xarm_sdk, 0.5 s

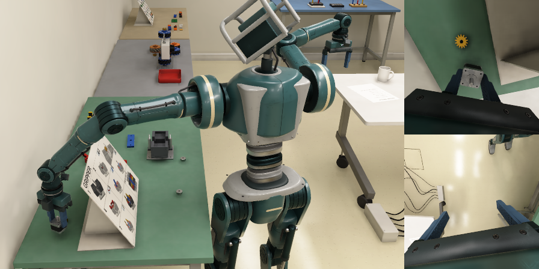R 390 -545 396, 0 0 -100, 0 100 0, 110. L 78 736 61, 0 0 -100, -70 -71 0, 42. Base. Camera -1226 674 1046, 83 -30 -46, -33 -94 1
right.set_servo_cartesian([389.9, -545.1, 395.9, -179.9, 0.0, -180.0])
right.set_gripper_position(850)
left.set_servo_cartesian([78.3, 736.4, 61.4, -179.9, 0.0, -44.7])
left.set_gripper_position(322)
base.move(0.0, 0.0, 0.0)

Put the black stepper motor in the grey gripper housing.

right.set_servo_cartesian([390.0, -545.8, 395.5, -180.0, 0.0, -180.0])
left.set_servo_cartesian([184.7, 712.3, 161.0, -179.9, 0.1, -39.9])
left.set_gripper_position(236)
base.move(-0.1, -0.1, 0.0)
